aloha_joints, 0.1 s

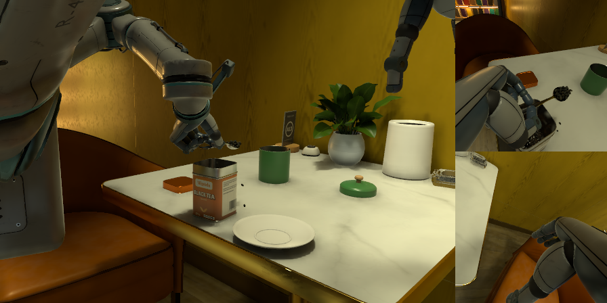R joints 157 62 50 113 67 91 -155, 514 -249 1047, 0 0 -100, 99 -15 0, 93, tips 15 -10 122, 21 103 119, 4 105 123, -13 105 119, -28 102 98. L joints 122 39 62 134 18 148 -35, 441 185 894, 64 12 -76, 25 -97 5, 0, tips 17 -38 104, 20 -54 103, 7 -33 73, -8 -29 66, -17 -30 59. Torso joints 677. Camera 107 -544 1058, 44 88 -21, 90 -44 2
[2.134, 0.684, 1.088, 2.331, 0.317, 2.579, -0.614, 0.00, 0.017, -0.038, 0.104, 0.020, -0.054, 0.103, 0.007, -0.033, 0.073, -0.008, -0.029, 0.066, -0.017, -0.030, 0.059, 2.738, 1.083, 0.866, 1.964, 1.168, 1.594, -2.702, 1.00, 0.015, -0.010, 0.122, 0.021, 0.103, 0.119, 0.004, 0.105, 0.123, -0.013, 0.105, 0.119, -0.028, 0.102, 0.098, 0.677]

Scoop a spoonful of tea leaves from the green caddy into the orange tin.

[2.131, 0.513, 1.123, 2.276, 0.503, 2.640, -0.426, 0.00, 0.018, -0.043, 0.101, 0.020, -0.050, 0.101, 0.007, -0.033, 0.073, -0.008, -0.029, 0.065, -0.016, -0.031, 0.060, 2.735, 1.091, 0.863, 1.973, 1.163, 1.588, -2.695, 1.00, 0.015, -0.010, 0.122, 0.021, 0.103, 0.119, 0.004, 0.105, 0.123, -0.013, 0.105, 0.119, -0.028, 0.101, 0.098, 0.681]
